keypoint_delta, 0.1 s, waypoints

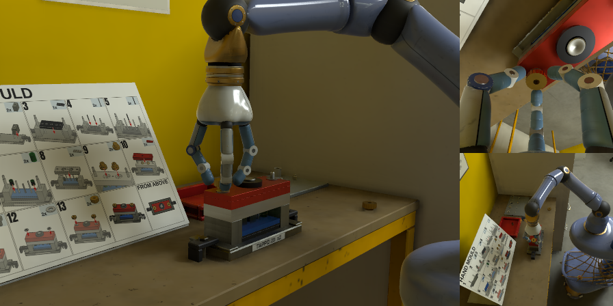R -8 175 812, -1 100 1, 91 1 -41, 35, tips 0 -25 146, 22 13 146, -22 13 146. Base. Camera 295, 0 16 99, 100 -1 0

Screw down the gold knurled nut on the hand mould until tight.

R500500500508500498490499503t500504500i496497500m503497500
